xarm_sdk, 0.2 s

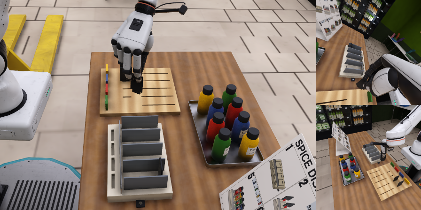R 512 41 1017, -3 -4 -100, -39 -92 5, 0, tips 22 56 176, 33 77 177, 9 76 178, -14 60 80, -31 59 72. Base. Camera 534 -839 1644, 5 76 -65, 100 -1 6
arm.set_servo_cartesian([511.7, 40.6, 1017.0, 177.1, 0.4, -23.3])
arm.set_gripper_position(0)
arm.move_thumb(21.9, 56.0, 175.9)
arm.move_index(32.8, 77.0, 177.4)
arm.move_middle(8.8, 75.8, 177.7)
arm.move_ring(-14.5, 59.9, 80.0)
arm.move_little(-30.8, 59.1, 72.4)
base.move(0.0, 0.0, 0.0)

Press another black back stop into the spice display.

arm.set_servo_cartesian([522.7, 3.1, 1016.3, 176.7, 0.3, -32.3])
arm.set_gripper_position(1)
arm.move_thumb(24.3, 81.1, 166.2)
arm.move_index(30.5, 65.3, 172.6)
arm.move_middle(7.8, 63.8, 171.7)
arm.move_ring(-14.7, 59.6, 80.1)
arm.move_little(-30.1, 58.8, 73.2)
